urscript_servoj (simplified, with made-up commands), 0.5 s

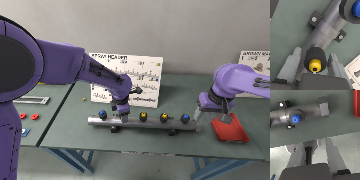R joints 147 58 41 123 -38 -94 78, 416 -246 193, 0 0 -100, 0 -100 0, 40. L joints 149 -10 20 109 9 -46 150, 453 90 106, 0 0 -100, 92 40 0, 52. Torso joints 730. Base. Head 5 46. Camera 130 6 627, 69 6 -72, 8 -100 0
right: servoj([2.5602, 1.0097, 0.7158, 2.1394, -0.6555, -1.6403, 1.3633])
right: rq_move(147)
left: servoj([2.6057, -0.1720, 0.3482, 1.8961, 0.1528, -0.7997, 2.6221])
left: rq_move(114)
set_torso([0.730])
set_base([0.000, 0.000, 0.0000])
set_head([0.0794, 0.8035])

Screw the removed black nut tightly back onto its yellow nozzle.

right: servoj([2.5627, 1.0127, 0.7150, 2.1421, -0.6561, -1.6413, 1.3644])
left: servoj([2.6117, -0.1768, 0.3483, 1.9018, 0.1588, -0.7958, 2.6345])
left: rq_move(222)
set_base([0.000, 0.000, -0.0002])
